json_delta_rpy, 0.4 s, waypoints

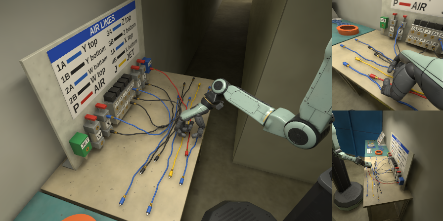R 376 211 46, -37 24 -90, 61 79 -4, 10, tips 22 36 129, 24 78 130, 8 52 89, -14 49 80. Base. Camera -136 604 762, 66 -36 -66, -48 -88 0

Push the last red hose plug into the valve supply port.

{"arm": {"position": {"x": -7.5, "y": 8.9, "z": -5.1}, "rotation": {"roll": 0.0, "pitch": 0.0, "yaw": -0.5}, "grip": 0.06, "thumb": {"thumb_x": 0.0, "thumb_y": 2.0, "thumb_z": -1.0}, "index": {"index_x": 0.0, "index_y": -2.0, "index_z": -1.0}, "middle": {"middle_x": 0.0, "middle_y": 0.4, "middle_z": 0.3}, "ring": {"ring_x": 0.0, "ring_y": 0.1, "ring_z": -0.4}}, "base": {"forward": -0.1, "left": 0.0, "turn_left": 0.0}}
